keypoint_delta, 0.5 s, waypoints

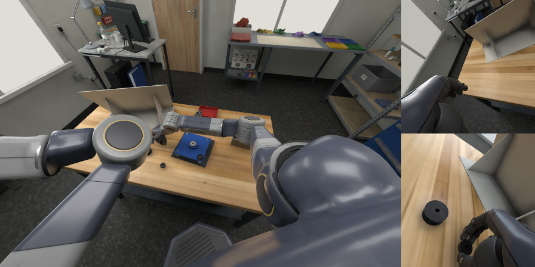R -211 604 449, 0 100 -1, -79 1 61, 20, tips 16 29 124, 25 62 125, 7 65 125, -10 43 56, -22 42 51. L -454 317 162, 0 100 0, 50 0 -86, 96, tips 15 12 123, 21 -106 124, 4 -106 125, -13 -107 122, -28 -104 102. Base. Head -30 50. Camera 1437, 0 76 65, 100 0 0

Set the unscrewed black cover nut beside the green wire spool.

R499519499484500509514499497t502516495i498492497m500493497r500500500l500500500 L500500500 B500500500
